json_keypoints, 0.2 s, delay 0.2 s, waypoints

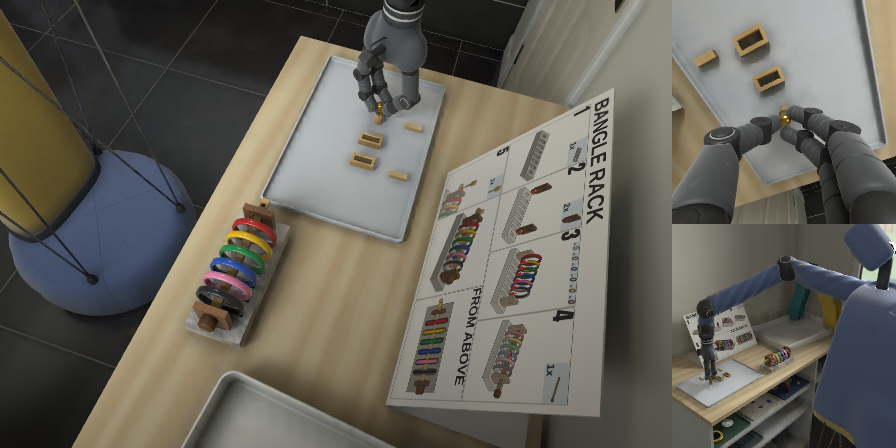R 794 157 54, 0 0 -100, -91 42 0, 1, tips 0 -14 177, 15 13 179, -15 6 176. Base. Camera 900 -469 678, -13 48 -86, 93 36 6
{"arm": {"points": [794.1, 157.0, 173.6, 803.3, 152.4, 53.6, 784.5, 161.1, 53.6], "thumb": [0.0, -14.0, 176.6], "index": [15.2, 13.0, 179.3], "middle": [-15.2, 5.5, 176.1]}, "base": [0.0, 0.0, 0.000]}

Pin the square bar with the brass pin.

{"arm": {"points": [793.2, 157.3, 190.3, 802.6, 153.0, 70.3, 784.5, 161.4, 70.3], "thumb": [0.0, -7.0, 174.0], "index": [15.2, 3.2, 176.1], "middle": [-15.2, 5.3, 176.0]}}
